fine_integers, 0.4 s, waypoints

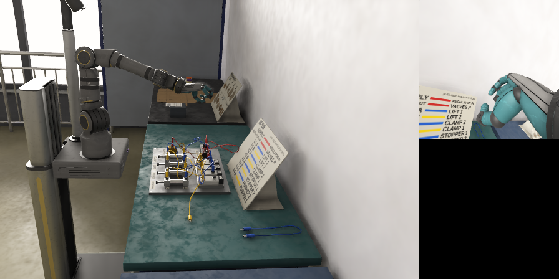R 538 -73 414, 65 1 -76, 65 -52 55, 12, tips 15 22 90, 15 57 92, 5 36 63. Base. Camera 403 -1470 832, 10 92 -39, 99 -8 6
53810,-7309,41419,23259,13095,8756,1235,1460,2194,9020,1470,5732,9166,471,3645,6264,0,0,0

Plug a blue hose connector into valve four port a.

49641,-18720,35793,27833,5234,8106,1276,1460,2189,9022,1468,5740,9170,467,3648,6276,9,8,0
